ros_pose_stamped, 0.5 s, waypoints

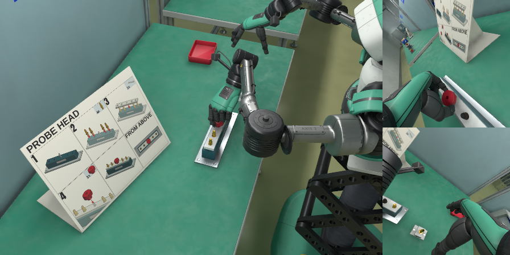R 486 -104 220, 0 0 -100, 100 0 0, 96, tips 15 -12 123, 21 106 124, 4 106 125, -13 107 122, -28 104 102. L 501 150 87, 0 -1 -100, -28 -96 1, 22, tips 15 -20 124, 15 -69 125, 7 -45 63, -11 -43 56, -22 -42 51. Base. Camera 203 1074 1036, 28 -64 -71, -92 -40 0
right_pose: {position: {x: 0.4858, y: -0.1035, z: 0.2203}, orientation: {x: -0.707, y: -0.707, z: 0.000, w: 0.000}}
right_gripper: {position: 0.0960}
right_thumb: {thumb_x: 0.0149, thumb_y: -0.0120, thumb_z: 0.1231}
right_index: {index_x: 0.0211, index_y: 0.1056, index_z: 0.1242}
right_middle: {middle_x: 0.0039, middle_y: 0.1063, middle_z: 0.1253}
right_ring: {ring_x: -0.0126, ring_y: 0.1067, ring_z: 0.1216}
right_little: {little_x: -0.0282, little_y: 0.1043, little_z: 0.1022}
left_pose: {position: {x: 0.5011, y: 0.1504, z: 0.0870}, orientation: {x: 0.990, y: -0.139, z: 0.003, w: 0.005}}
left_gripper: {position: 0.0215}
left_thumb: {thumb_x: 0.0148, thumb_y: -0.0202, thumb_z: 0.1244}
left_index: {index_x: 0.0149, index_y: -0.0687, index_z: 0.1255}
left_middle: {middle_x: 0.0067, middle_y: -0.0446, middle_z: 0.0629}
left_ring: {ring_x: -0.0105, ring_y: -0.0431, ring_z: 0.0556}
left_little: {little_x: -0.0222, little_y: -0.0419, little_z: 0.0510}
base: {forward: 0.0000, left: 0.0000, turn_left: 0.000}

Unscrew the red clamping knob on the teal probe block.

right_pose: {position: {x: 0.4861, y: -0.1038, z: 0.2202}, orientation: {x: -0.707, y: -0.707, z: 0.000, w: 0.000}}
left_pose: {position: {x: 0.5008, y: 0.1505, z: 0.0877}, orientation: {x: 0.999, y: 0.036, z: 0.005, w: 0.004}}
left_gripper: {position: 0.0062}
left_thumb: {thumb_x: 0.0175, thumb_y: -0.0323, thumb_z: 0.1223}
left_index: {index_x: 0.0165, index_y: -0.0568, index_z: 0.1226}
left_middle: {middle_x: 0.0067, middle_y: -0.0446, middle_z: 0.0628}
left_ring: {ring_x: -0.0108, ring_y: -0.0435, ring_z: 0.0554}
left_little: {little_x: -0.0214, little_y: -0.0409, little_z: 0.0516}
base: {forward: 0.0002, left: 0.0001, turn_left: 0.000}
